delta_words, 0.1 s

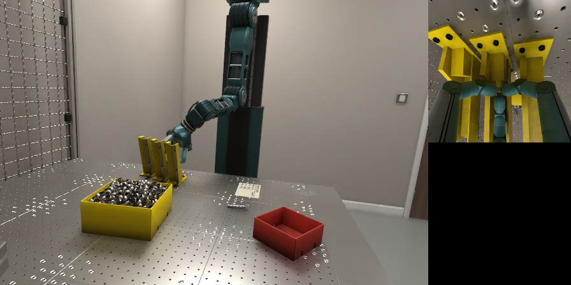R -166 266 942, -41 73 -55, 59 -25 -77, 10, tips 0 -13 136, 11 7 136, -12 7 136. Camera 328, 1 19 98, 100 -6 0

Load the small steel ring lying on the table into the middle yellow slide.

R right 0 open 3t500498500i501501500m499501500
